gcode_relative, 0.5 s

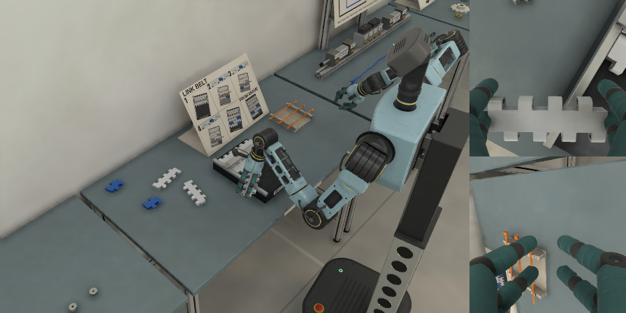R 392 -436 108, 63 -11 -77, -76 13 -64, 20, tips 19 -18 131, 19 18 131, -19 18 131, -19 -18 131. L 484 215 102, 26 10 -96, 33 -95 -1, 100, tips 19 58 131, 19 -58 131, -19 -69 128, -19 68 128. Base. Camera -154 1258 1327, 41 -62 -67, -83 -55 0

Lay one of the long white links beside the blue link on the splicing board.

T1 G91 G1 X0.0 Y0.0 Z0.0 A0.0 B0.0 C0.0 S20.0
T2 G91 G1 X-11.2 Y-85.2 Z-7.4 A-0.1 B0.1 C-19.3 S100.3
